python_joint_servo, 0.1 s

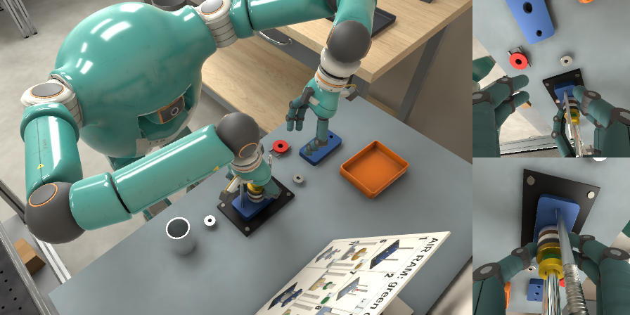R joints 127 51 -72 98 109 -84 -118, 483 3 64, -6 23 -97, -97 -26 0, 31, tips 0 -24 145, 12 23 146, -12 23 146. L joints 128 73 -71 100 -59 93 36, 483 140 122, -11 -25 -96, 91 -42 0, 56, tips 0 37 145, 12 -36 147, -12 -36 146. Torso joints 330. Base. Camera 807 -303 749, -48 38 -79, 66 75 -4
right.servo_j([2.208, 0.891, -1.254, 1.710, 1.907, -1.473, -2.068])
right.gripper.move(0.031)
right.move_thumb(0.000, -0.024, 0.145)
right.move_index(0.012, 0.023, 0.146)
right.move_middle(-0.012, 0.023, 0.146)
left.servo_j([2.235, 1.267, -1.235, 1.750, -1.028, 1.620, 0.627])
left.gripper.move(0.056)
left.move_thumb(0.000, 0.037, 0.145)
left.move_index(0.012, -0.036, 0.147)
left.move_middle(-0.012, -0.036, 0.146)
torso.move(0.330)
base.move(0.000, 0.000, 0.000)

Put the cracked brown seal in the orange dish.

right.servo_j([2.214, 0.891, -1.248, 1.705, 1.913, -1.481, -2.068])
right.gripper.move(0.016)
right.move_thumb(0.000, -0.018, 0.143)
right.move_index(0.012, 0.018, 0.145)
right.move_middle(-0.012, 0.018, 0.145)
left.gripper.move(0.057)
left.move_thumb(0.000, 0.038, 0.145)
left.move_index(0.012, -0.037, 0.147)
left.move_middle(-0.012, -0.037, 0.146)
base.move(0.000, 0.000, -0.001)
